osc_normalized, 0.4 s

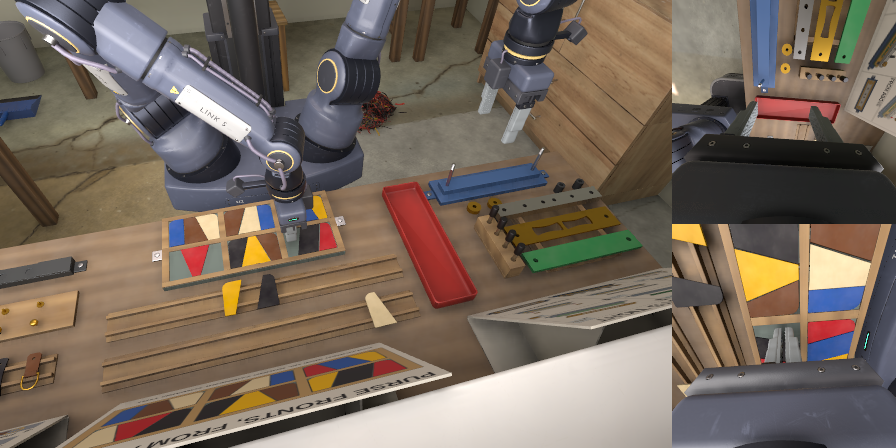R 331 13 19, 0 0 -100, -100 -1 0, 4. L 339 391 232, 0 0 -100, 100 0 0, 75. Camera 847 -46 674, -61 18 -77, 26 97 2

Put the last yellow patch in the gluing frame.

[-0.001, 0.003, -0.034, 0.000, 0.000, 0.000, 0.88, 0.000, 0.000, 0.000, 0.000, 0.000, 0.000, -0.36]
